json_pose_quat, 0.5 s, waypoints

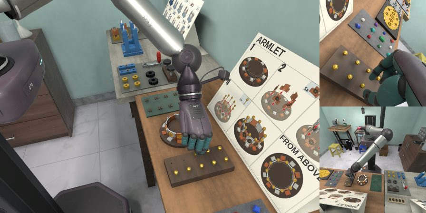R 516 -140 59, -12 0 -99, 0 -100 0, 10, tips 15 29 124, 16 65 125, 6 43 74, -10 40 66, -22 39 60. Base. Camera 357 -486 525, 15 75 -64, 97 -24 -7
{"arm": {"position": [0.516, -0.140, 0.059], "rotation": [0.000, -0.998, 0.001, 0.058], "gripper": 0.010, "thumb": [0.015, 0.029, 0.124], "index": [0.016, 0.065, 0.125], "middle": [0.006, 0.043, 0.074], "ring": [-0.010, 0.040, 0.066], "little": [-0.022, 0.039, 0.060]}, "base": [0.000, 0.000, 0.000]}

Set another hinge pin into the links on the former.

{"arm": {"position": [0.517, -0.141, 0.035], "rotation": [-0.002, -0.999, 0.000, 0.054], "middle": [0.006, 0.043, 0.073], "ring": [-0.010, 0.040, 0.065], "little": [-0.021, 0.039, 0.059]}}
